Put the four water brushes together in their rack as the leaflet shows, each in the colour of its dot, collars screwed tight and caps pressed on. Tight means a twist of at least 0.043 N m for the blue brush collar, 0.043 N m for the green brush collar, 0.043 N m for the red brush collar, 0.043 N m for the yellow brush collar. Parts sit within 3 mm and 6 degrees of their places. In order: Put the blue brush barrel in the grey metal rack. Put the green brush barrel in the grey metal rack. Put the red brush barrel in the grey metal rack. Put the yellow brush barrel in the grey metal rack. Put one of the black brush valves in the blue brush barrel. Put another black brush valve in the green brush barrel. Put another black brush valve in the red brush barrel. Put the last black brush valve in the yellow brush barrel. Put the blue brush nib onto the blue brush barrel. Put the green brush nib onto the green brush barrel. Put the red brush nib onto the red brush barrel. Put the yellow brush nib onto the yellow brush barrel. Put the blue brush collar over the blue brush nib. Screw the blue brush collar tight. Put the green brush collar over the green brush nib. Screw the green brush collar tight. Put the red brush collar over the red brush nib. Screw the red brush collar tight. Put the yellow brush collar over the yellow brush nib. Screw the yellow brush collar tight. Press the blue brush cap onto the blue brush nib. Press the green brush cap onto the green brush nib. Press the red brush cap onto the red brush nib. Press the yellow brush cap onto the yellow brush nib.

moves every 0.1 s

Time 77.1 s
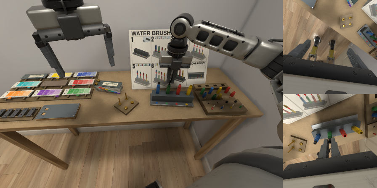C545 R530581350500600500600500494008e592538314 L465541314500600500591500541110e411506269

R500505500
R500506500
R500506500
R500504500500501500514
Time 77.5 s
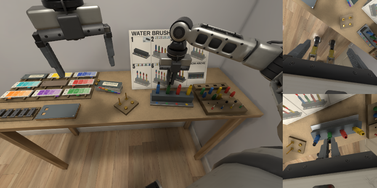C545 R530584350500600500600500494008e592539314 L465541314500600500591500541110e411506269

R500502500
hold
hold
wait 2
R500494500
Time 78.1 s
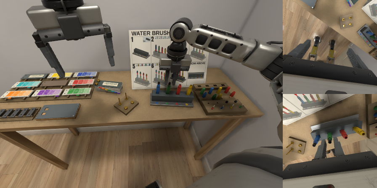C545 R530584350500600500600500493022e592539314 L465541314500600500591500541110e411506269

R501489500
R509487499501499500500
R520489497500498500500
R534494496500498500500
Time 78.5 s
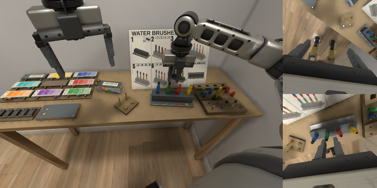C545 R535579349500600500600500494022e595537312 L465541313500600500591500541110e411506269

R545500495500498500500
R551504494500498500500
R552506493500497500500
R552508493500497500500
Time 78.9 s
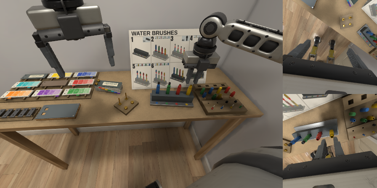C545 R555580347500600500600500498022e608534299 L465541314500600500591500541110e411506269

R551510494500497500500
R551512494
R551513494499498500500
R551514494500497500500
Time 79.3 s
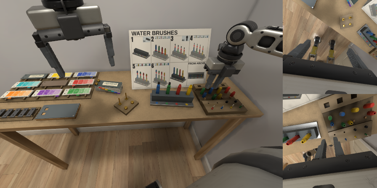C545 R577585344500600500600500502022e617528284 L465541314500600500591500541110e411506269

R549516494500497500500e510491474
R545518494500498499500
R539519495500498499500
R528517496
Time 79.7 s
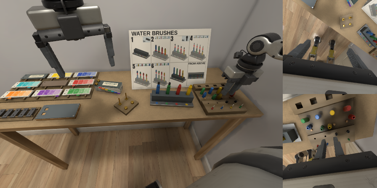C545 R596593342500600500600500505022e620524275 L465541314500600500591500541110e411506270

R516512498500499500500
R506506500
R502502500
hold
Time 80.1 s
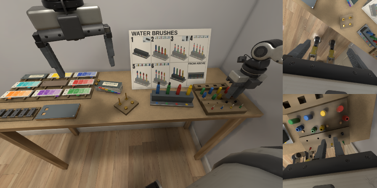C545 R601596341500600500600500506022e620524274 L465542314500600500591500541110e411506269

hold
R499505500
R499511500
R500516500
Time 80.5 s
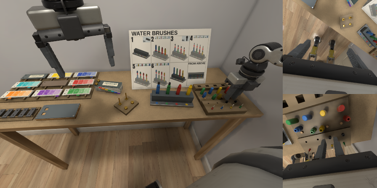C545 R601599341500600500600500506022e620524275 L465542314500600500591500541110e411506270

R500519500
R500516500
R500510500
R500504500
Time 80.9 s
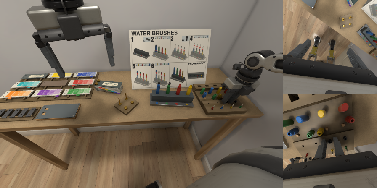C545 R601605341500600500600500506022e619525276 L465541314500600500591500541110e411506269

hold
hold
R501500500500500500478
hold
